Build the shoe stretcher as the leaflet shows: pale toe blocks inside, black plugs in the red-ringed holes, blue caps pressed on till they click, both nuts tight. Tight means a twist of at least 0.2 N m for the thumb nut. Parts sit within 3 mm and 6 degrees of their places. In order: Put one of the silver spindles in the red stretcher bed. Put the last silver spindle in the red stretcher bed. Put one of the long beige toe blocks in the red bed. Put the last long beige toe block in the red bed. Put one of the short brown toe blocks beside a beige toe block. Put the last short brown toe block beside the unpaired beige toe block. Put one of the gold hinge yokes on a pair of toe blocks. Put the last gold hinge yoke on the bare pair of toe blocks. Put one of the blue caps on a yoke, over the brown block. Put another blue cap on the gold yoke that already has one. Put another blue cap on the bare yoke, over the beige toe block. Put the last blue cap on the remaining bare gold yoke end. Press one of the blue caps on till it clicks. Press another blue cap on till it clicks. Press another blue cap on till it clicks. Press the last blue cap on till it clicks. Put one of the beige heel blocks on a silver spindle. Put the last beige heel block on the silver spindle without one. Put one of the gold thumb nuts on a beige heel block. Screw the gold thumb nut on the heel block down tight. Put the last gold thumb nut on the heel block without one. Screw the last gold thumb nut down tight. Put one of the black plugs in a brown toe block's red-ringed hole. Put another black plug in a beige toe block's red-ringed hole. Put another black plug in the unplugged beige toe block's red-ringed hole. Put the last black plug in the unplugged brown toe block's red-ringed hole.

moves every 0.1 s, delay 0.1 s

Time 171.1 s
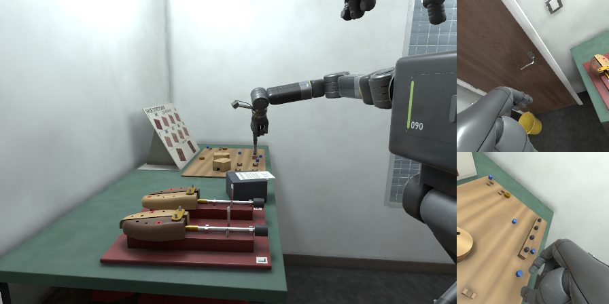C512 R531563584499600499514501599012t515528624i516566625m506544574r490540566l479539560e605499547 L550479342500600500597500526096t515512623i521394624m504394625r487393622l472396602e607466286

R505526515501504500500
R501517503
hold
R499499498500500500500
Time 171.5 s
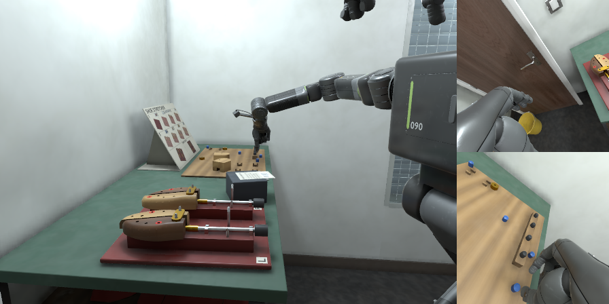C512 R534573593500600500521500598012t515528624i516566625m506544574r490540566l479539560e602501546 L550479342500600500597500526096t515512623i521394624m504394625r487393622l472396602e607467286

hold
hold
R500507497
R500515495500500499500
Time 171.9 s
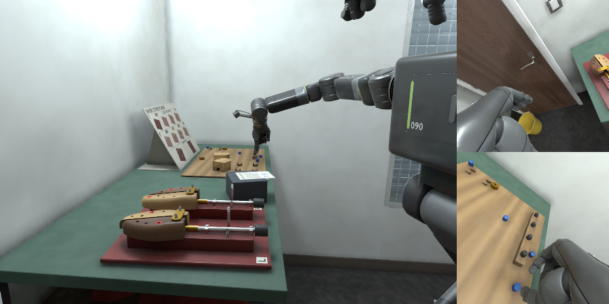C512 R534573592500600500521501598012t515528624i516566625m506544574r490540566l479539560e602501546 L550479342500600500597500526096t515512623i521394624m504394625r487393622l472396602e607467286

R500521495
R500521498
R501518499
R501513499
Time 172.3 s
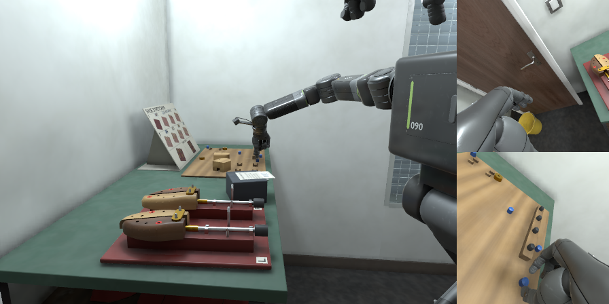C512 R534581591501600499521500598012t515528624i516566625m506544574r490540566l479539560e599502546 L550479342500600500597500526096t515512623i521394624m504394625r487393622l472396602e607467286

R500506499
hold
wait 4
R499498498
hold
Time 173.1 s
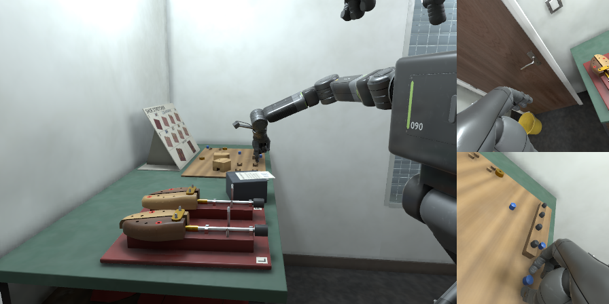C512 R534584591501600499521500598012t515528624i516566625m506544574r490540566l479539560e598503546 L550479342500600500597500526096t515512623i521394624m504394625r487393622l472396602e607467286

hold
hold
Rt500503500i500498500
Rt500506500i500496500
Ri500495500
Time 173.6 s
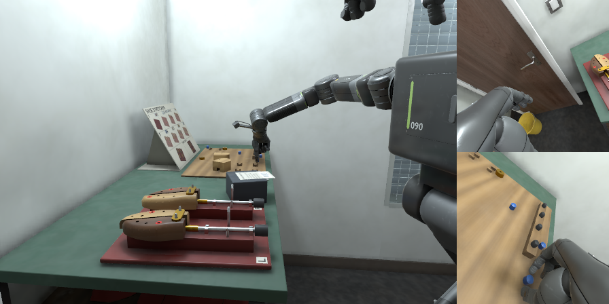C512 R534584591501600499521500598010t515529624i516565625m506544574r490540566l479539560e598503546 L550479342500600500597500526096t515512623i521394624m504394625r487393622l472396602e607467286

Rt500505500i500495500
Rt499504500i500495500
Rt500501500i500499500
Rt501505498i501495498m500500498r500500499l500500499
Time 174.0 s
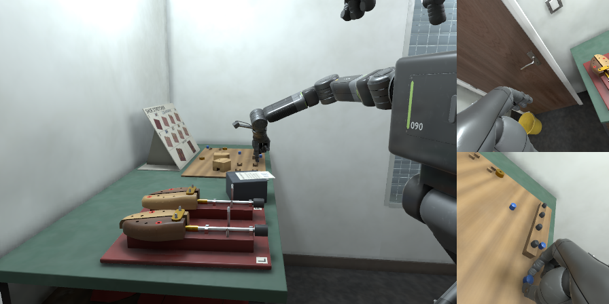C512 R534584591501600499521500598004t515534625i515561626m506544574r490540566l479539560e598503546 L550479342500600500597500526096t515512623i521394624m504394625r487393622l472396602e607467286

Rt501506498i501494498m500500497r500500497l500500497
R500496499t501508498i501492498m500500497
R500483499t500507498m500500497r500500497
R499467498t500505499i501495499m500500497r500500497l501501498
